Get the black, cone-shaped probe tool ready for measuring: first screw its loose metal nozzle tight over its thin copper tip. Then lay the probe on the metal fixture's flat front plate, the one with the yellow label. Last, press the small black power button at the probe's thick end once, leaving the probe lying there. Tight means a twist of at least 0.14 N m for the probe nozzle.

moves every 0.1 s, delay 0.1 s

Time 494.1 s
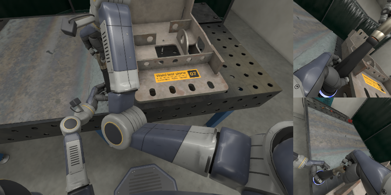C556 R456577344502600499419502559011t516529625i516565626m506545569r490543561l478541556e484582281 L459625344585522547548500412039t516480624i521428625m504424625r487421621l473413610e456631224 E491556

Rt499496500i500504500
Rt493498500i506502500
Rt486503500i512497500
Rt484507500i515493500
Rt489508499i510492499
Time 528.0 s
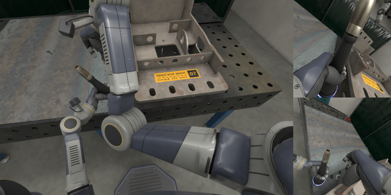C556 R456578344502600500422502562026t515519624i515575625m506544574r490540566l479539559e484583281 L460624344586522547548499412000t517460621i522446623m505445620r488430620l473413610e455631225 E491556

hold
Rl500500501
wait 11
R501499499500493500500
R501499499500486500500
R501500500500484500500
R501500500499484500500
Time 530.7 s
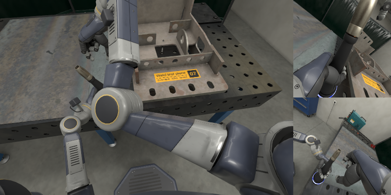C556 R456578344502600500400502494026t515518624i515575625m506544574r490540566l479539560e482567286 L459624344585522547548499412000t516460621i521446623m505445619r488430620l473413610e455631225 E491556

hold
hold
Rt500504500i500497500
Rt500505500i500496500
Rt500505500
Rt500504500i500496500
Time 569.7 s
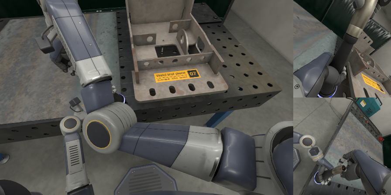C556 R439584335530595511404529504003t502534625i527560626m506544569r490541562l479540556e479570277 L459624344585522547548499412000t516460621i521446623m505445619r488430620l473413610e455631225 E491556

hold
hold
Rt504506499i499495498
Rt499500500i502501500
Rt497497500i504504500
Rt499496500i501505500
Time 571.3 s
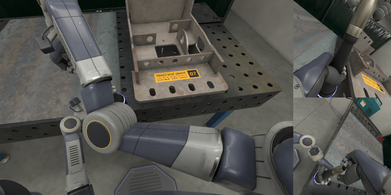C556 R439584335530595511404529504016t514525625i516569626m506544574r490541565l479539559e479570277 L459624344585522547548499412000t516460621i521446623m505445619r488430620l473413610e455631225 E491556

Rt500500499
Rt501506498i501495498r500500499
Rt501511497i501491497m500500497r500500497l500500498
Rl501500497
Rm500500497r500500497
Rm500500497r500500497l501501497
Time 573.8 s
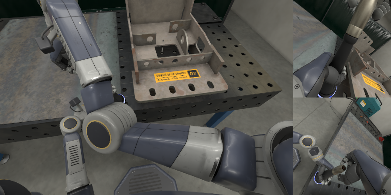C556 R439584335530595511404529504017t510525624i519569625m507545566r490541559l479540553e479570277 L459624344585522547548499412000t516460621i521446623m505445619r488430620l473413610e455631225 E491556

Rt490508500i510492500l500500501
Rt498509499i502492499m500500502
Rt505510499i496490498r500500501l500499501
Rt509511499i494490497
Rt509506500i495493498
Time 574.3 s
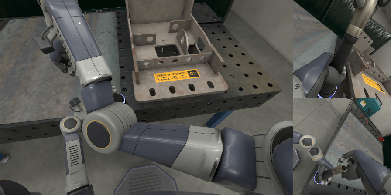C556 R439584335530595511404529504002t500536624i529559625m506545569r490541561l478540555e479570277 L459624344585522547548499412000t516460621i521446623m505445619r488430620l473413610e455631225 E491556

Rr500500501
Rt509505499i495494498
Rt510505499i494494498l501500501
Rt512506498i494495497m500500501
Rt512507498i494494497
Rt512508497i494493497
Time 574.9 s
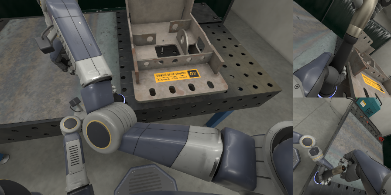C556 R439584335529595511404529504007t504532624i523562625m506545569r490541562l479540556e479570277 L460624344585522547548499412000t516460621i521446623m505445619r488430620l473413610e455631225 E491556

Rt511509498i495492498
hold
Rt504500500i498501500
Rt501497500i499504500
Rt500496500i500505500
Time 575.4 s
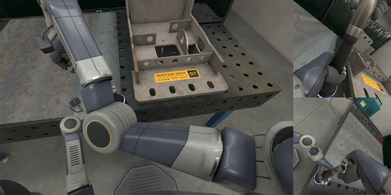C556 R439584335529595511404529504012t514529625i516566625m507545570r490541562l479540556e479570277 L459624344585522547548500413000t516460621i521446623m505445619r488430620l473413610e455631225 E491556

Rt496498500i504503500
Rt490501500i510499500
Rt486505500i514495500
Rt487508500i512493500
Rt494509499i505492499
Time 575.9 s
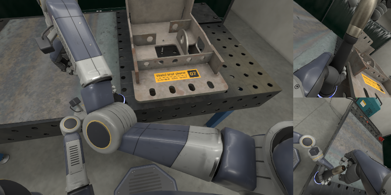C556 R439584335530595511404529504014t505527625i525568626m507545570r490541562l479540556e479570277 L459624344585522547548499413000t516460621i521446623m505445619r488430620l473413610e455631225 E491556

Rt502510499i498491498
Rt508511499i494489498
Rt510506500i495493499
hold
Rt509505500i496495498
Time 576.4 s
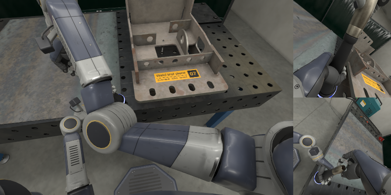C556 R439584335529595511404529504001t501536624i528559625m507545570r490541562l479540556e479570277 L459624344585522547548499413000t516460621i521446623m505445619r488430620l473413610e455631225 E491556

Rt510505499i495495497
Rt511505498i494495497
Rt512506498i494494498
Rt512507498i494494498
Rt511509497i495493497
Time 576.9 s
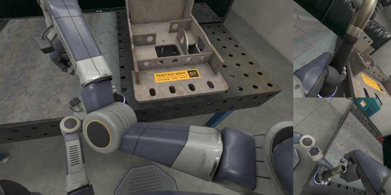C556 R439584335530595511404529504008t506531625i523563625m507545570r490541562l479540556e479570277 L459624344585522547548499412000t516460621i521446623m505445619r488430620l473413610e455631225 E491556

Ri496492497
Rt504500500i496501500
Rt503498500i498503500
Rt502496500i499505500
Rt499497500i502504500
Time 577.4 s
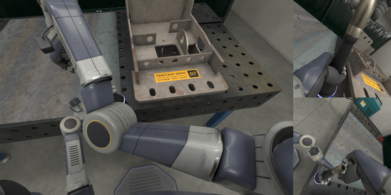C556 R439584335529595511404529504013t513528625i515566625m507545570r490541562l479540556e479570277 L459624344585522547549500413000t516460621i521446623m505445619r488430620l473413610e455631225 E491556

Rt492500500i508501500
Rt487504500i513496500
Rt486508500i514493500
Rt491508500i508492500
Rt500509499i501492499
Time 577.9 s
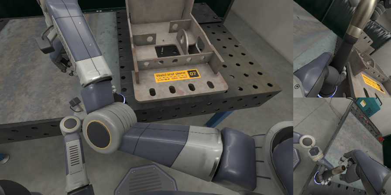C556 R439584335530595511404529504012t502528625i528566626m507545570r490541562l479540556e479570277 L459624344585522547548499413000t516460621i521446623m505445619r488430620l473413610e455631225 E491556

Rt507511499i495490498
Rt509510499i494490498
Rt509505500i495493498
Ri495494498
Rt510505499i495494497
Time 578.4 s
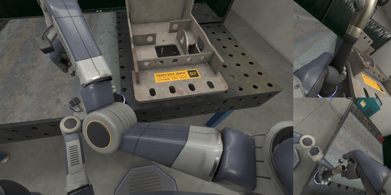C556 R439584335529595511404529504001t501536625i528559626m507545570r490541562l479540556e479570277 L459624344585522547548499412000t516460621i521446623m505445619r488430620l473413610e455631225 E491556

Rt510506498i494495497
Rt511507498i494494497
Rt511507497i494494497
Rt511508497i495493497
Ri495492497
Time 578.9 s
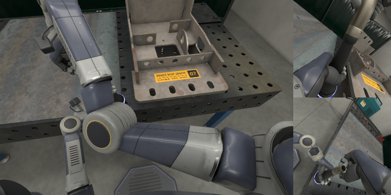C556 R439584335530595511404529504008t507531625i521563625m507545570r490541562l479540556e479570277 L459624344585522547548499412000t516460621i521446623m505445619r488430620l473413610e455631225 E491556

Rt510510498i497492498
R501499499t507499500i497503500
Rt506496500i498506500
Rt503496500i500506500
Rt496498500i505503500
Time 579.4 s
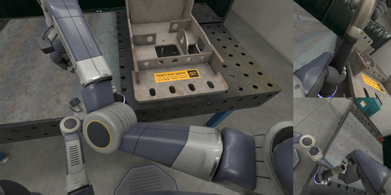C556 R439584335529595511404529504013t513528624i515567625m507545570r490541562l479540556e479570277 L459624344585522547549500413000t516460621i521447623m505445619r488430620l473413610e455631225 E491556

Rt488502500i511498500
Rt485506500i514494500
Rt489508500i511492500
Rt496509500i504492500
Rt504510500i497491499
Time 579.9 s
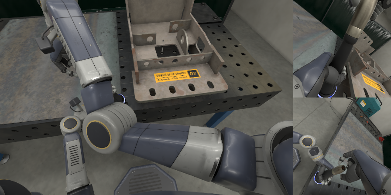C556 R439584335530595511404529504010t499530625i530565625m507545570r490541562l479540556e479570277 L459624344585522547548499413000t516460621i521447623m505445619r488430620l473413610e455631225 E491556

Rt508511499i494490498
Rt509506500i495493498
Rt509505500
Rt510504500i496494498
Rt511505499i495495498
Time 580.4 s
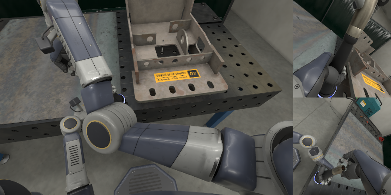C556 R439584335529595511404529504002t501536625i527560625m507545570r490541562l479540556e479570277 L459624344585522547548499412000t516460621i521446623m505445619r488430620l473413610e455631225 E491556

Rt512505498i494495497
Rt512505498i493495497
Rt513506498i494494497
Rt513507498i494494498
Rt512507498 Lt502476490
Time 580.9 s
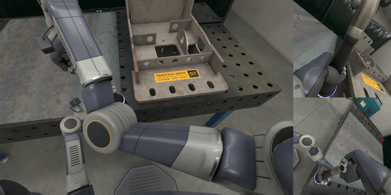C556 R439584335529595511404529504005t508534624i519562624m507545570r490541562l479540556e479570277 L460624344585522547549500413000t516460621i521448622m505447618r488430620l473413610e455631225 E491556

Rt506495501i497504501
Rt503490501i499509501 Li499508497m500504498r500506498
Rt501488501i499510501 Lt502478490i499509496
R502500499t497493500i503506500 Li499510496m500504499
Rt491499500i509501500 Lt502478490i499511496
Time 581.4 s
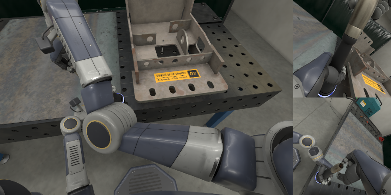C556 R439584335530595511404529504016t514526624i515569625m507545570r490541562l479540556e479570277 L459624344585522548549500413000t516457620i521447623m505449617r488431619l473413610e455631225 E491556

Rt486505500i514496500
Rt486508500i513493500
Rt493509500i507492500 Lt502477489i500512495l500499500
Rt501509500i499490499
Rt507510500i494488498 Lt501477490m499498504
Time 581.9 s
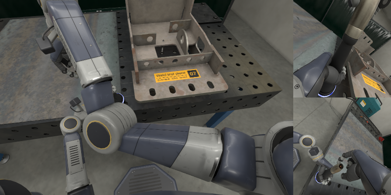C556 R439584335529595511404529504006t498533624i532564626m507545570r490541562l479540556e479570277 L460624344585522547548500412000t516458620i521448623m505450618r488431619l473412610e455631225 E491556

Rt508509499i493488497 Li499511496m499500502
Rt507504500i495492498
Rt506502500i495494498
Rt507501500i495495498
Rt507501499i495496498
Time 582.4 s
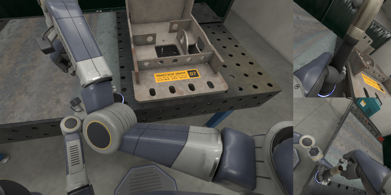C556 R439584335529595511404529504000t505539624i526559625m507545570r490541562l479540556e479570277 L460624344585523547548500412000t515458621i521447623m504449620r488431619l473412610e455631225 E491556

Rt508501498i495496497
Rt508501498i495496498
Rt508502499i495497499 Lt502476489m501502499
Rt507501499i496498499
hold
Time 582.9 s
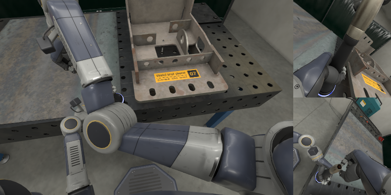C556 R439584335529595511404529504000t512539622i518558624m507545570r490541562l479540556e479570277 L460624343585522548549500413000t515458621i521448623m505449620r488431619l473412610e456630225 E491556

Rt503488502i498510502
Rt502485502i499513502 Lm499499501r499505499
Rt500487502i501512502
Rt493495501i506504500 Lm500501500
Rt487502500i511498500
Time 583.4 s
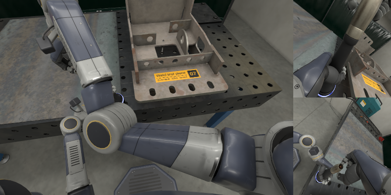C556 R439584335530595511404529504016t514526624i516570625m507545570r490541562l479540556e479570277 L459624344585522548549500413000t515458621i521448623m504449621r488431619l473412610e455631225 E491556

Rt485507500i513493500
Rt490508500i509492500
Rt498509500i503492499
Rt506510499i497490498 Li499510496m500502499
Rt509511499i494489497
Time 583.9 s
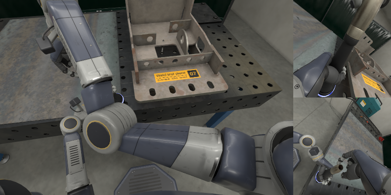C556 R439584335530595511404529504004t499535624i531562625m507545570r490541562l479540556e479570277 L460624344585522547548500412000t515458621i521448623m505450620r488431619l473412610e455631225 E491556

Rt508505500i494492498
hold
Rt505500500
Ri498496499 Lt503476489m500502498
Rt505500499i498497498
Ri497497498
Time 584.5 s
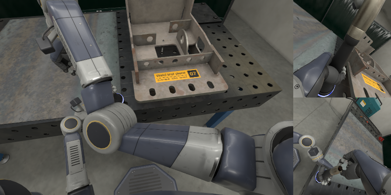C556 R439584335529595511404529504000t506540624i525558625m507545570r490541562l479540556e479570277 L460624344585523547548500413000t515458621i521448623m505450620r487431619l473412610e455631225 E491556

R501500499t505500499i497497498
Rt505500500i497498499
hold
Rt498491502i500507502
Rt496488502i503509502
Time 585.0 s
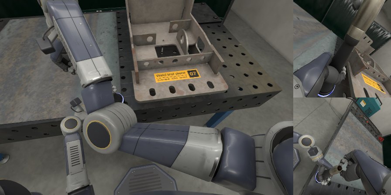C556 R439585335529595511404529504000t509540623i522558624m507545570r490541562l479540556e479570277 L460624344585523548549500413000t515458621i521448623m505450619r487431619l473412610e456630224 E491556

Rt496488501i504509501
Rt496494500i504504500
Rt495500500i505499500
Rt494504500i506496500 Lm500503498
Rt494505500i505495500
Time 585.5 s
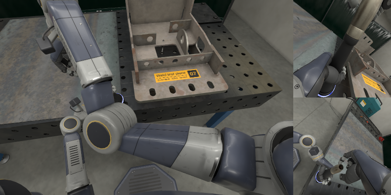C556 R439585335530595511404529504013t503528624i527567625m507545570r490541562l479540556e479570277 L459624344585522547549500413000t515458621i521447623m505450619r487432619l473412610e455631225 E491556

Rt498506500i501495499
Rt504508500i496492499
Rt509510500i494490498
Rt510506500i494491498
Ri496494498
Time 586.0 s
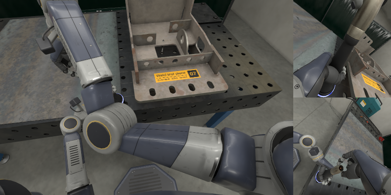C556 R439585335529595511404529504000t503539625i528559625m507545570r490541562l479540556e479570277 L460624344585522547548500412000t515458621i521447623m505451619r487432619l473412610e455631225 E491556

hold
hold
Rt504502499i497496498
Rt505502499
hold
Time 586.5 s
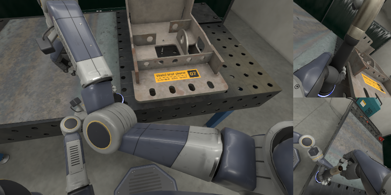C556 R439585335529595511404529504000t506539624i525558625m507545570r490541562l479540556e479570277 L460624344585523547549500413000t515458621i521447623m505451619r487432619l473412610e455631225 E491556

Ri498496499
Lm500503497
Rt498494501i501504501
Rt496492501i503506501
Rt495491500i504507500
Rt496495500
Rt496499500i503501500
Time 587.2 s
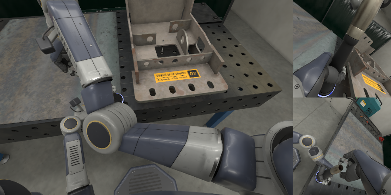C556 R439585335530595511404529504008t503532625i527564625m507545570r490541562l479540556e479570277 L459624344585522547549500413000t515458621i521447623m504451618r487432619l473412610e455631225 E491556

Rt496502500i504498500
Rt496503500i504497500
Rt498504500i501496500
Rt503506500i497494499
Rt507509499i494491498
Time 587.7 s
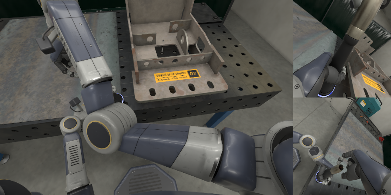C556 R439585335530595511404529504007t497532624i532563625m507545570r490541562l479540556e479570277 L459624344585522547548500412000t515458621i521447623m504451618r487432619l473412610e455631225 E491556

Rt509510499i494489497
Rt508504500i496493498
hold
hold
Ri497495499
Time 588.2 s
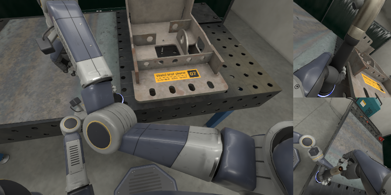C556 R439585335529595511404529504000t505540624i527558625m507545570r490541562l479540556e479570277 L460624344585522547548500412000t515458621i521447623m504451618r487432619l473412610e455631225 E491556

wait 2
Rt504501500i498496499
Ri498496498
hold
Rt495495500i503504500
Rt493492500i505506501
hold
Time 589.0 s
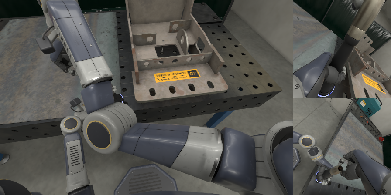C556 R439585335530595511404529504000t504537624i526560625m507545570r490541562l479540556e479570277 L460624344585522548549500413000t515458621i521447623m504451618r487432619l473412610e455631225 E491556

Rt496496500i503502500
Rt497500500i502500500
Ri502499500
Rt499503500i501498500 Lt502477489m500504497
Rt503504500i499496499
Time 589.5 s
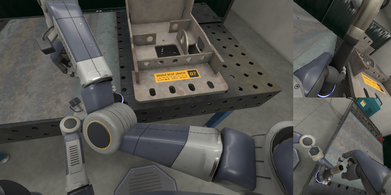C556 R439585335530595511404529504007t497532624i531563625m507545570r490541562l479540556e479570277 L459624344585522547548500413000t515458621i521447623m504451618r487432619l473412610e455631225 E491556

Rt506507500i495493499
Rt509509499i494490497
Rt509505500i495492498
Rt506503500
hold
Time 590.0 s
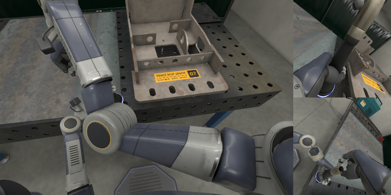C556 R439585335529595511404529504000t504539624i528558625m507545570r490541562l479540556e479570276 L460624344585522547548500412000t515457620i521447623m504451617r487432619l473412610e455631225 E491556

Ri497495499
hold
Rt504503500
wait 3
Rt502505499i498494498
Rt499500500i501499499
Rt494495500i504504500
Rt494493500i505505500
Rt498492500i500507500
Rt506492500i493508500
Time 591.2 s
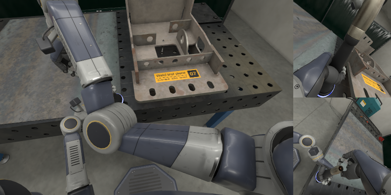C556 R439585335530595511404529504003t500535625i529561625m507545570r490541562l479540556e479570277 L459624344585522547549500413000t515457620i521447623m504451617r487432619l473412610e455631225 E491556

Rt513493500i488507500
Rt514494500i488505500
Rt498501500i502499500m500500501r500500501
Rt501499500i500499500m500499503r500500502l500500502
Rt504498499i497500500m500499504r500499503l500500503
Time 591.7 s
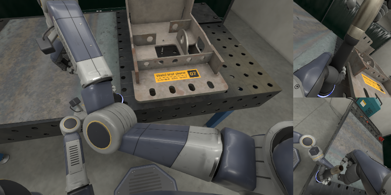C556 R439585335530595511404529504017t512526625i518570625m507545570r490541563l479540556e479570277 L459624344585522547548500412000t515457620i521447623m504451617r487432619l473412610e455631225 E491556

Rt507496499i494501500r500500502l500500502
R502499499501500501500t504496500i497502500m500499502r500500502l500500502
R503499498502499502500i499502500
R503499496502499503500
R503499495502499503500
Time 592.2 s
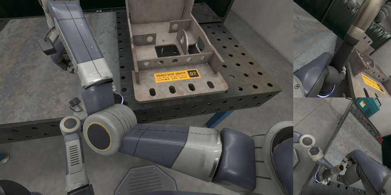C556 R440585335528595513404528504020t515522625i516571625m507544574r490541566l479539560e479571276 L459624344585522547548500412000t515457620i521447623m504451617r487432619l473412610e455631225 E491556

R504499495502499503500
R503500496502499502500
R502500498
hold
R501499499
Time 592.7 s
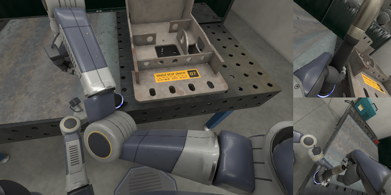C556 R440584333524596516403523503021t515522625i516572625m507543574r490541566l479539560e479575273 L459624344585522547548500412000t515457620i521447623m504451617r487432619l473412610e455631225 E491556

hold
Rt500505500i499497500
Rt500507500i499495500
hold
Rt500506500i500494500
Rt500501500i501494500
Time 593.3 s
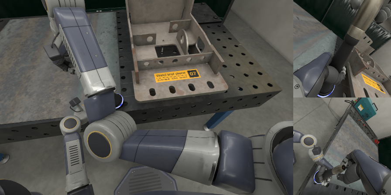C556 R440584333524596516403524503013t515527625i515568626m507543574r490541566l479539560e479574273 L459624344585522547548500412000t515457620i521447623m504451617r487432619l473412610e455631225 E491556

Rt500503499i501496499
Rt501513496i502488496m500500498r500500498l500500498
Rt502524492i503480493m500500497r500500497
Rt503527490i504476491m500500497l501500497
Rm500500497r500500497
Ri504476491m500500497r500500497l501501498
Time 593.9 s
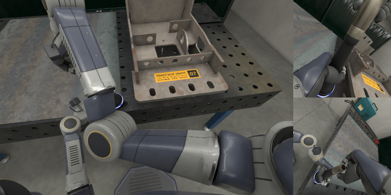C556 R440584333524596516403524503009t515530624i515565625m507543572r490541564l479539558e479574273 L459624344585522547548500412000t515457620i521447623m504451617r487432619l473412610e455631225 E491556

Rt502525491m500500497l500500498
Rm500500497r499500497l500500498
hold
Rm500500497r500500497l500501498 Lt501477489i500512495m501505497
hold
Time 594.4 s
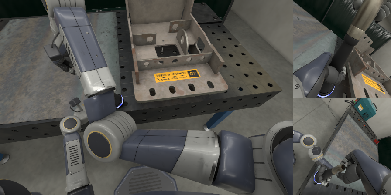C556 R440584333524596516403524503009t516530624i517565625m507543567r490540560l479540554e479574273 L459624344585522547549500413000t515457620i521447623m504451617r487432619l473412610e455631225 E491556

Rt502525491m500500497r500501498l500501498
Li498509496r500505499
Lt502477490i498508497l499500500
Rm500501499r500501499l500501499
R501501500 Li498510496l500501500
hold
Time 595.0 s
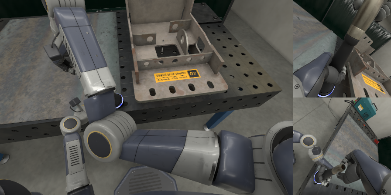C556 R440584333524596516403524503009t516530624i517565625m507544563r490542557l478542552e479574273 L459624344585522547549500413000t515457621i522447623m504451617r487432619l472412610e455631225 E491556

Rt503525491m500501499r500501499l500500499
Lt502477489i500512495l500501500
hold
R501501499500501500500
R501501499501502501500 Li499510496l500501500
R501500499501504501500e499501494
